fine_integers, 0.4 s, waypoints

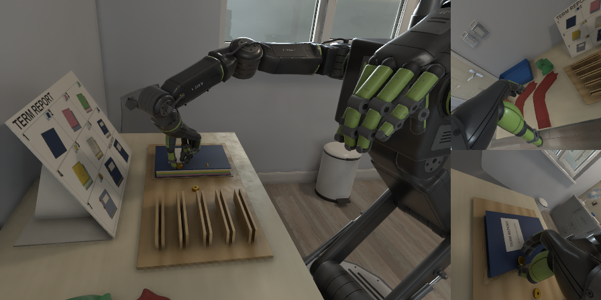R 547 -224 54, 1 0 -100, -81 -59 -1, 28, tips 15 25 124, 24 68 125, 7 68 125, -10 40 66, -21 39 60. L 443 299 341, 0 0 -100, -100 0 0, 96, tips 15 12 123, 21 -106 124, 4 -106 125, -13 -107 122, -28 -104 102. Base. Camera 760 540 466, -38 -82 -43, -92 39 6
54723,-22388,5444,-27937,14265,-105,2780,1504,2532,12450,2373,6813,12529,651,6810,12501,-988,4032,6565,-2137,3877,5987,44278,29864,34133,22194,-22189,-1,9600,1502,1197,12309,2111,-10565,12424,400,-10619,12530,-1256,-10691,12154,-2815,-10436,10223,0,0,0

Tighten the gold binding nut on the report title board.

54696,-22360,5472,-31369,1579,-68,2786,1494,2503,12437,2359,6766,12536,662,6792,12519,-992,4020,6566,-2163,3888,5956,44247,29878,34141,22205,-22198,-23,9600,1500,1196,12309,2112,-10564,12424,400,-10618,12530,-1256,-10692,12154,-2815,-10435,10223,-4,3,0
